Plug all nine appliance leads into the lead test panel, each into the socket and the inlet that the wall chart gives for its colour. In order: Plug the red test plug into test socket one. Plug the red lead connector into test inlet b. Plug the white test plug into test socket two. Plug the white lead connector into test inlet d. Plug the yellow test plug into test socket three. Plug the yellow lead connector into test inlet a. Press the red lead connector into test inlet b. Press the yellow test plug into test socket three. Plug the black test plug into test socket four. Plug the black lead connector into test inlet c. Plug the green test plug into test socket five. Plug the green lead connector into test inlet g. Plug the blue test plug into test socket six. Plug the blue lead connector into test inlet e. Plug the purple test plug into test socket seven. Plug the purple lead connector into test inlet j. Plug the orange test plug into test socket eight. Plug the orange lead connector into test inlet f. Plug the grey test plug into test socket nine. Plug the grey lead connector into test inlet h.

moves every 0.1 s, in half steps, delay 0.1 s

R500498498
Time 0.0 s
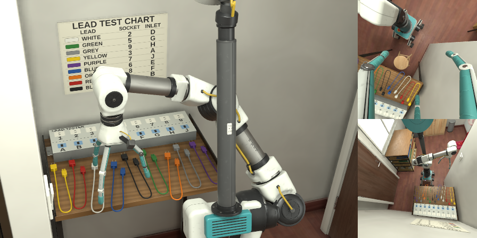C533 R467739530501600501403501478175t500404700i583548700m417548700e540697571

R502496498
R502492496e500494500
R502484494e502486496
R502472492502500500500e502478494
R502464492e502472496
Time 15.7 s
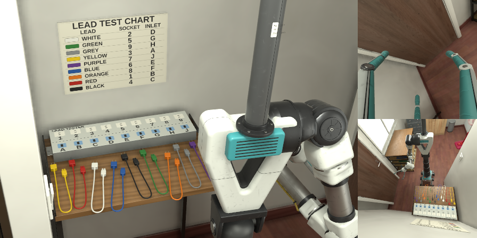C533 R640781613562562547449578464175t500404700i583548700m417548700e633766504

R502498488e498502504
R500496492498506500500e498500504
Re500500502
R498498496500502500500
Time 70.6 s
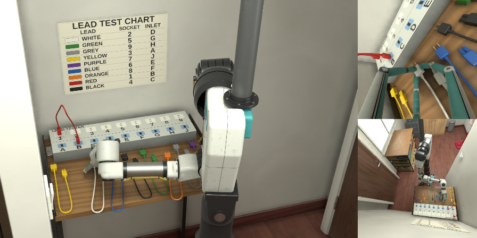C533 R429816643468570564529572436016t500491695i516505698m483505698e541771592

R449416467488522518500i475494490
R449414467483530524500i475495490
R451412475479534530500i474495490
R462410487475538535500m525493491
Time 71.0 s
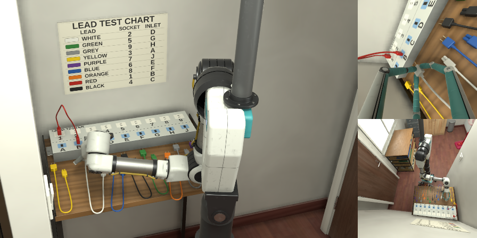C533 R421804638469571564515570430016t500492695i516505698m483506698e531772587

R474408501473538537500m525494491e435494455
R488412516469538539500
R501418530469538539500t500504499i474495490
R515426544467538541500
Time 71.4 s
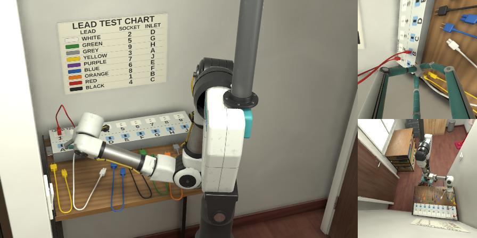C533 R416790637468574559486558420016t500492695i516505698m484506698e520771579

R523430555467538541500
R534436565465536541500i473496490
R538440571465534539500
R542448579463532539500m525494491
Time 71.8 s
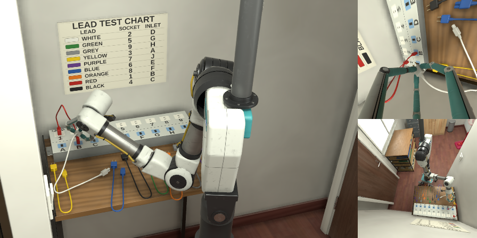C533 R418779645462577551457535416016t500492695i516505698m484506698e515770576

R544454585461530539500
R546462591459526537500t500503499m526494491e459486529
R546468595457524535500i473496490e453482541
R542476597455520533500i473497490e449478555
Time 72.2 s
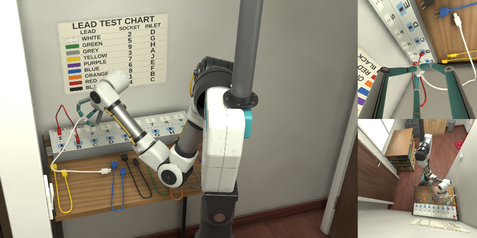C533 R424772659453578541439504421015t500492695i516505698m484506698e510769578

R538482599453518533500m526493490e448472569
R530494599449516531500e446464583
R520504600445512529500t500502499m526494490e446456595
R500518594443510525500e446448601
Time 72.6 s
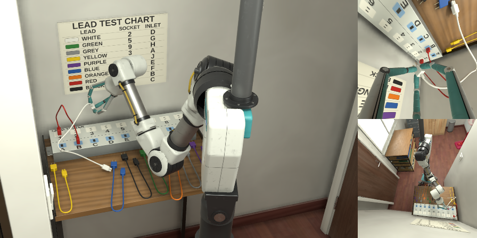C533 R429769674442578525433472432015t500492695i516506698m484506698e501765588

R480534584442508519500e450442603
R457546563446506515500t500502500e454444589
R441554541452506509500t500501500
R433560524462508505500
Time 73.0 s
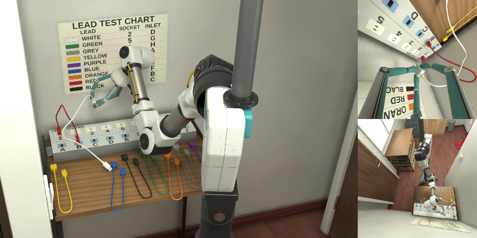C533 R426774688434575502435444449015t500492695i516506698m484506698e492756604

R428564512472512501500
R430566504480512498500i472497490
R434568496488510498500
R444564491494506498500
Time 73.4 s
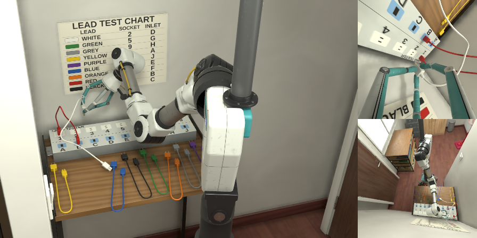C533 R414785690432573491434434465016t500492695i516506698m484506698e487750610

R460562489i473497490
R474552489t500501500m526495491
R488544490e498496504
R496530492i472497489m527495490
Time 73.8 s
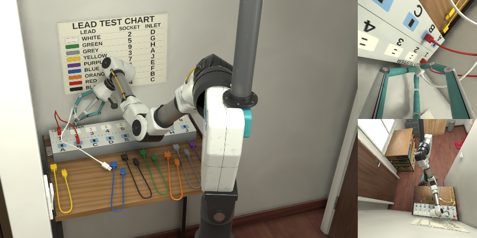C533 R406796689433573490432434468016t500492695i516506698m484506698e486750610

hold
Ri472498490m526495491
R502498498i473498490
hold
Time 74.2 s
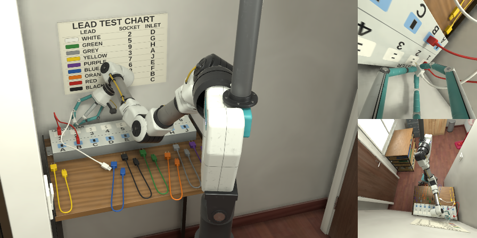C533 R405800688433573490432434468016t500492696i516506698m483506698e486750609

Rt500501500
Rt500500501i472498490
Rm527495490
R502494496
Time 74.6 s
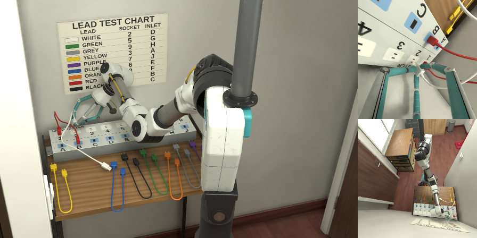C533 R405800688433573490432434468016t500492696i516506698m483506698e486750609

R502494496498500502500t500500499m526496491
R502494496
hold
hold
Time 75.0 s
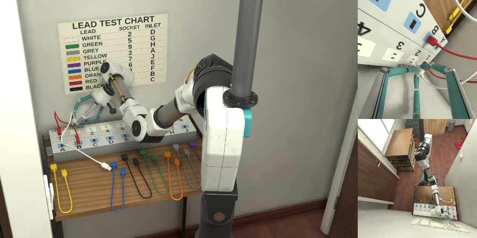C533 R405800688432573490433433469016t500491696i516506698m483507698e486750609

hold
hold
Rt500500501
R502500496504502496500
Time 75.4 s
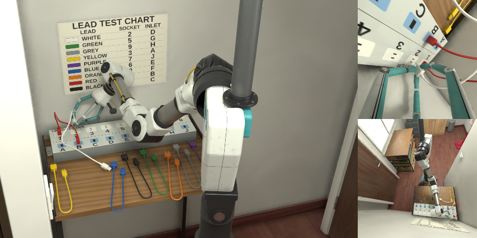C533 R405800688432573490433433469016t500491695i516506698m483507698e486749609

R500508492508504490500
R500514488510506486500
R500514490
R502508494m527496491
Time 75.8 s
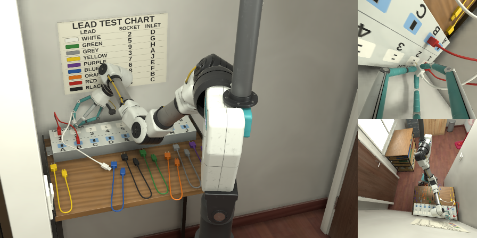C533 R405802688435576493430437468016t500491696i516506698m483507698e486750607

R502506498
R502504498
R502504498
R500506496i473497490m527497490
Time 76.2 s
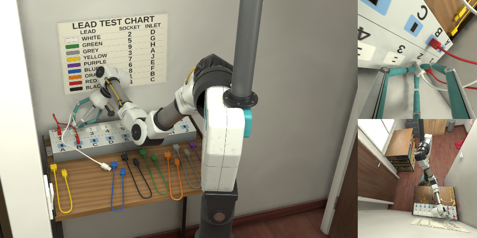C533 R405804688437577495428439468016t500491696i515507698m483507698e486751606

R500508496
hold
R502506496t500507496i479489491m523488491
hold
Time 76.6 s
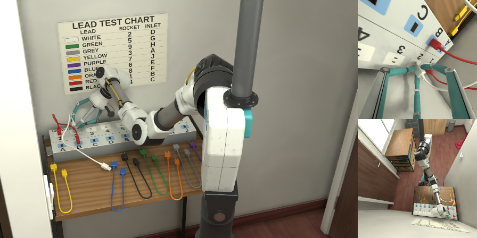C533 R404804687437577495428439468017t500491696i515508698m483509698e486751606

Rt500505498i479489492
Rt500503499i479491492m524491491
hold
Ri478492492m525492492
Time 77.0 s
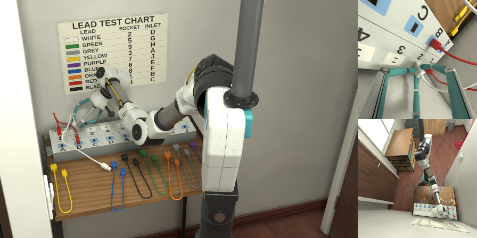C533 R405804687436577495428439468015t500493695i515506697m482506698e486751606

Rm525493492
R500504496
R500498496
R500492496500500498500
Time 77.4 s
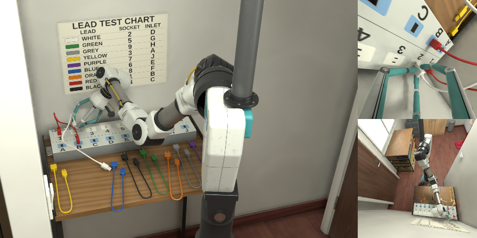C533 R405804687436577495428439468015t500493695i515506697m482507698e486751606

R500492496498502494500
R502494496498504490500i477493492m525494491
R504496496498504490500i477494492
R504498496i476495492
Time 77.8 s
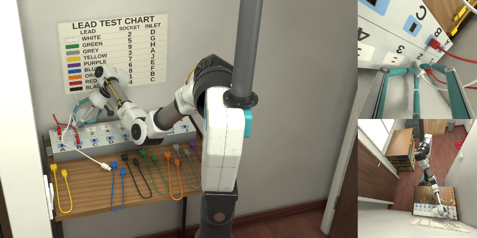C533 R405804687439579495426440469015t500493695i516505698m483507698e486750606

R502502496
R502504496
R502506496t500503499i475495491
R502508496m525493491
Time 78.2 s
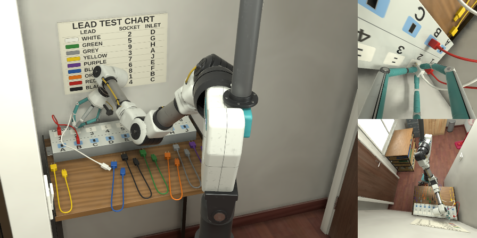C533 R405804687441580496424442470015t500493695i516506698m483507698e485750606

R502510496
R502512498t500502500m526493491
Rt500501500
Ri476494492
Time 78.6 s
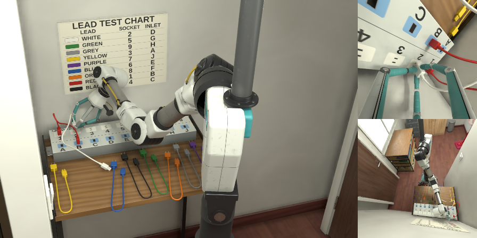C533 R405804687440580496424442470015t500494694i515507698m483508698e485750607

R502510496m526493491
hold
hold
R502502496i476494491
R502496494t500500501
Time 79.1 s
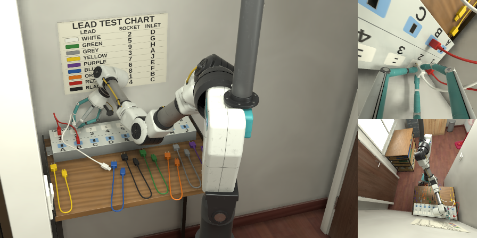C533 R405804687440580496424442470015t500494695i515507698m483508698e485750607

R502496494498504496500
R502496494496508496500i475494491m527493491
R504498496496508496500t500500499i474494490m527493490
R504500496498506498500
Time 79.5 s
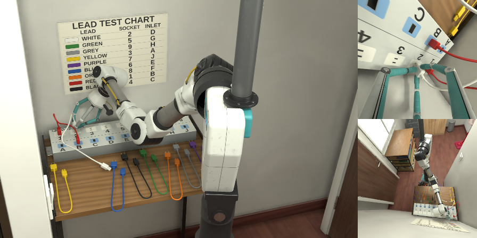C533 R405804687441581496423443472015t500493696i515507698m483508698e485750606

R502502496i474495490
R502504496
R502506496i474496491m526493491
R502508496t500500501
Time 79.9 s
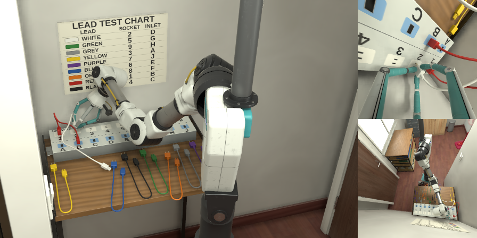C533 R405804687442581497422443474015t500493695i515506697m483508698e485750606

R502510496i475496491
R502510496
R502510496
hold
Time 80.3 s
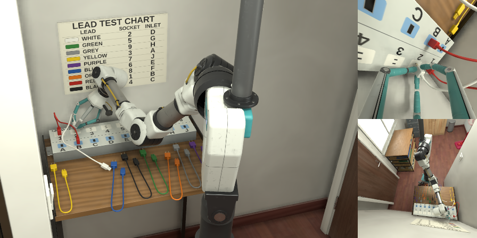C533 R405804687441581497422443474016t500493696i515507697m483508698e485750606

hold
R502502496
R502494496
R500492494500502498500
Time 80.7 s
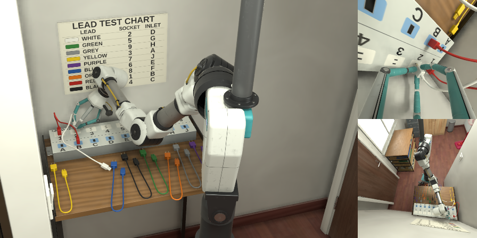C533 R405804687441581497422443474016t500493696i515507697m482508698e485750606

R498494492i474496491
R498496492500502498500m527493490
R500498494i473496490
R502500496
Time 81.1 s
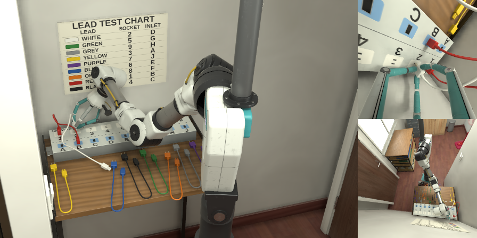C533 R405804687442582497421444475016t500492696i515507697m483508698e485750605

R502502498i474496491
R502506498i474497491
R502508498
R502508498
R502510498t500499500
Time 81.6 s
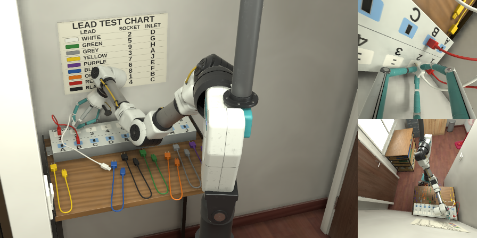C533 R405804687442582498421443475016t500493696i515507697m482508698e485750605

hold
hold
Rt500506497i480489492m523488491
hold
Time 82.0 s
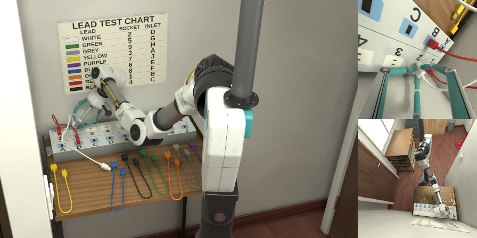C533 R405804687442581498421443475017t500492696i514508697m482509698e485750605

Rm523488492
Rt500503499i479491492m524490492
hold
R502504498m524491492
R502496498
R504494500498502500500
